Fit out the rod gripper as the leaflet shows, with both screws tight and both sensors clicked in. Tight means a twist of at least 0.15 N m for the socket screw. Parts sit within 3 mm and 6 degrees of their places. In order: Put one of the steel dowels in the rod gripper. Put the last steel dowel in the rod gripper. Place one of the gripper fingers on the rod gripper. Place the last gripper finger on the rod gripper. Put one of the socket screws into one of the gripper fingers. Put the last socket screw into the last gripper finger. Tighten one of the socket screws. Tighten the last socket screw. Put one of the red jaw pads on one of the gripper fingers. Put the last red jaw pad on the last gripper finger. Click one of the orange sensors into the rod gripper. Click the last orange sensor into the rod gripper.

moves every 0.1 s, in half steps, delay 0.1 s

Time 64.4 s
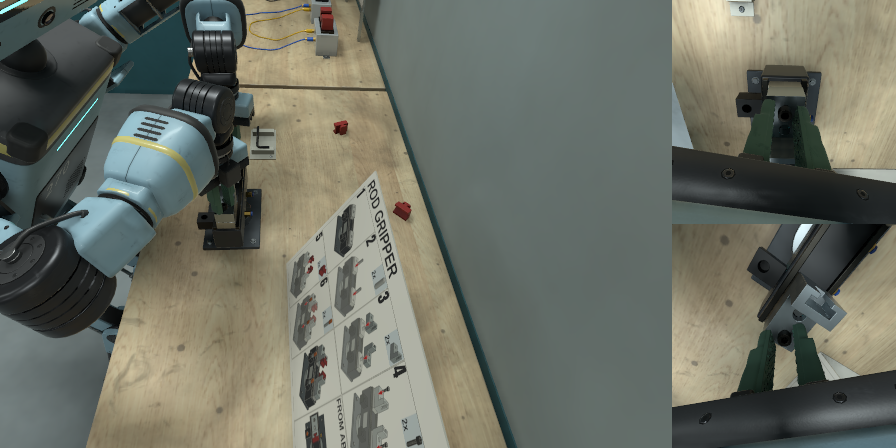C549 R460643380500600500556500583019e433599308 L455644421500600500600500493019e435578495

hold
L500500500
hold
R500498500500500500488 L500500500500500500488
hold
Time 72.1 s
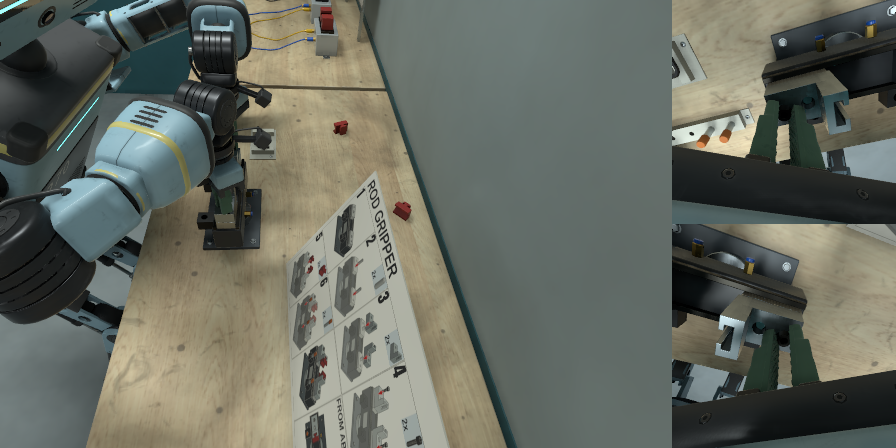C549 R460643380500600500551500414012e430590308 L455644421500600500451500413012e441592497

R497500500499616501500 L500502500501616499500
R499500501497616500500 L500502500501614499500
R499500501497616500500e490470509 L500502500500616500500e504516499
R499500501500616500500 L500502500500616500500
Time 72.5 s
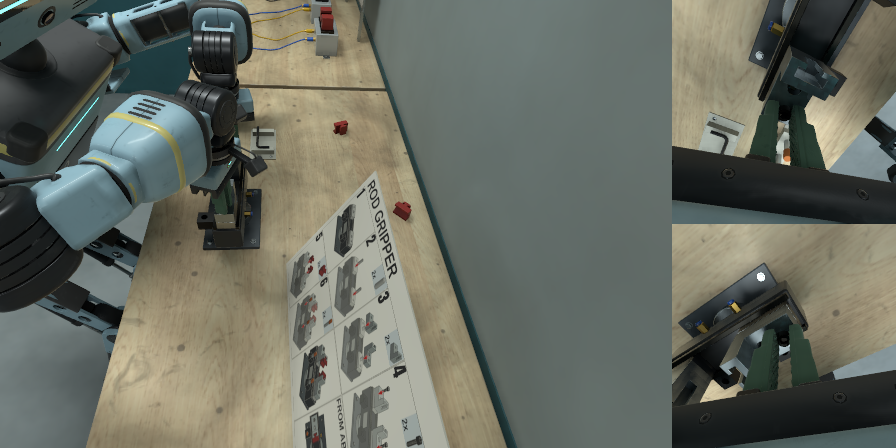C549 R460644380500600500468500405012e428585309 L455644421500600500402500481012e443597497

R499500501500616500500 L500502500500616500500
R499500501500616500500 L500502500500616500500
R499500501500616500500e487468512 L500502500500616500500
R499500501499612501500 L500502500500614500500
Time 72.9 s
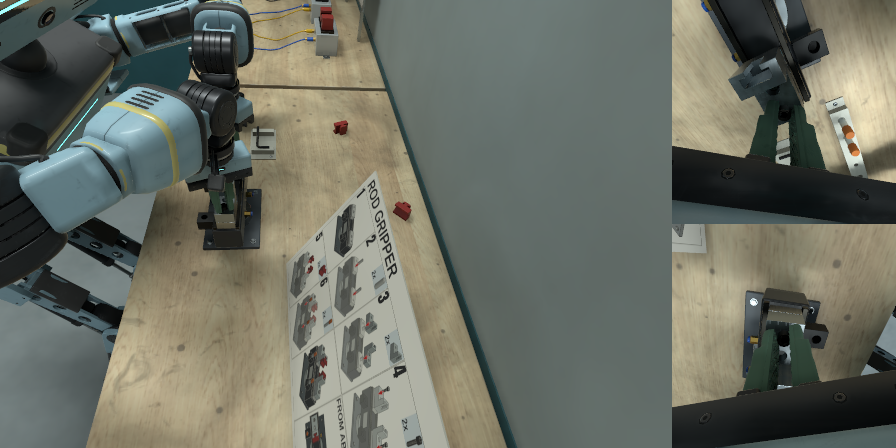C549 R460644380500600500407500463012e425579311 L455644421500600500421500562012e444601497

R499500501499576501500 L499502501500578500500
R499498501500532500500 L499502501501532499500
hold
hold
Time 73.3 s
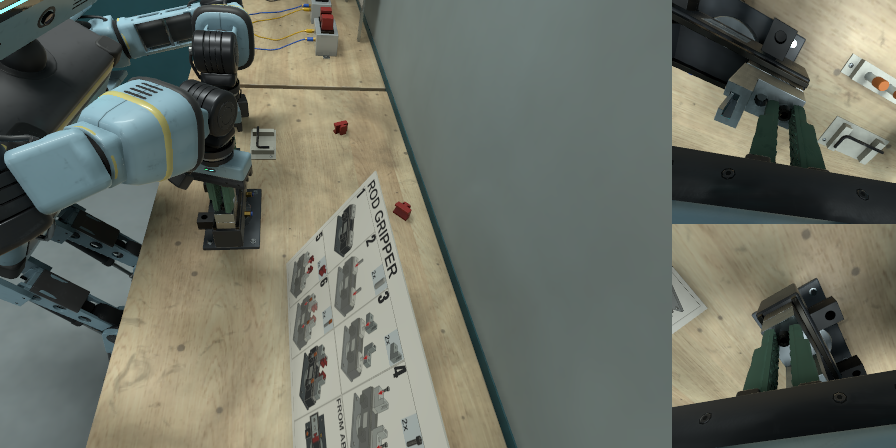C549 R460644380500600500402500518012e423575313 L455644421500600500467500594012e445604497

R499498501500500500510 L499502501501500501510
R499498501500500500507 L499502501501500501507
R500500500500496500500 L500500500500496500500
R501500499500460500500 L500500500500460500500e496484504
